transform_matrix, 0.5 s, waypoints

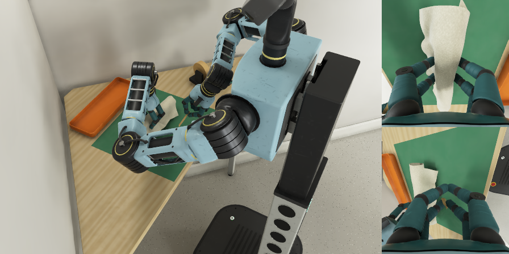R 332 -63 931, 47 0 -88, -88 0 -47, 0, tips 19 0 131, 19 10 131, -19 8 132, -19 -7 132. L 452 38 903, 0 0 -100, 100 0 0, 31, tips 19 24 130, 19 -23 130, -19 -23 130, -19 21 130. Base. Camera -164 804 1884, 34 -60 -72, -87 -50 0
right matrix: -0.003 -0.883 0.469 0.332 -1.000 0.001 -0.004 -0.063 0.003 -0.469 -0.883 0.931; gripper: 0.000; thumb: 0.019 0.000 0.131; index: 0.019 0.010 0.131; middle: -0.019 0.008 0.132; ring: -0.019 -0.007 0.132
left matrix: 0.000 1.000 0.003 0.452 1.000 0.000 -0.001 0.038 -0.001 0.003 -1.000 0.903; gripper: 0.031; thumb: 0.019 0.024 0.130; index: 0.019 -0.023 0.130; middle: -0.019 -0.023 0.130; ring: -0.019 0.021 0.130
base: 0.000 0.000 0.000

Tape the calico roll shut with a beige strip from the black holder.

right matrix: 0.004 -0.824 0.566 0.331 -1.000 -0.002 0.005 -0.053 -0.003 -0.566 -0.824 0.902; thumb: 0.019 0.009 0.126; index: 0.019 -0.006 0.123; middle: -0.019 -0.010 0.123; ring: -0.019 0.011 0.123
left matrix: 0.000 1.000 0.002 0.452 1.000 0.000 -0.001 0.038 -0.001 0.002 -1.000 0.904; gripper: 0.017; thumb: 0.019 0.016 0.128; index: 0.019 -0.009 0.126; middle: -0.019 -0.009 0.126; ring: -0.019 0.009 0.126
